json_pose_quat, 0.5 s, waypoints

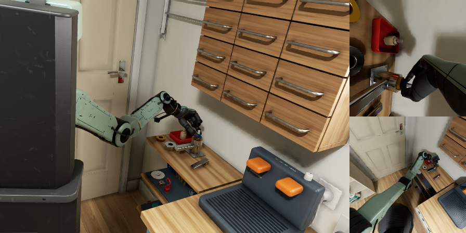R 602 -605 113, -47 -63 -62, 81 -59 0, 11, tips 19 34 149, 21 76 149, 8 54 76, -13 52 68. Base. Camera -593 -187 701, 90 -21 -38, -16 -97 16
{"arm": {"position": [0.602, -0.605, 0.113], "rotation": [0.197, 0.802, 0.406, -0.391], "gripper": 0.011, "thumb": [0.019, 0.034, 0.149], "index": [0.021, 0.076, 0.149], "middle": [0.008, 0.054, 0.076], "ring": [-0.013, 0.052, 0.068]}, "base": [0.000, 0.000, 0.000]}

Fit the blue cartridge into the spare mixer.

{"arm": {"position": [0.618, -0.581, 0.127], "rotation": [0.205, 0.793, 0.422, -0.389], "gripper": 0.034, "thumb": [0.019, 0.019, 0.148], "index": [0.020, 0.094, 0.150], "middle": [0.008, 0.054, 0.084], "ring": [-0.013, 0.050, 0.076]}}
